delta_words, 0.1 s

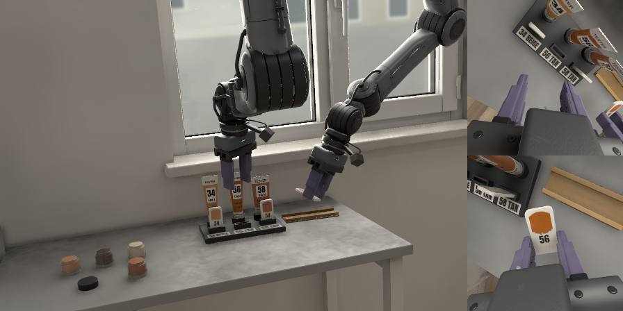R 178 362 1186, -42 91 0, 67 30 68, 33. L -15 292 1121, -3 99 17, 71 -9 70, 47. Base. Camera 1211, -2 20 98, 100 8 0

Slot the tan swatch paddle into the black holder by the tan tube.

R left 23 up 12 near 30 tipaway 8 ccw 13 tipleft 12 close 33 L right 30 up 21 near 12 tipnear 4 ccw 15 tipright 5 B500500500
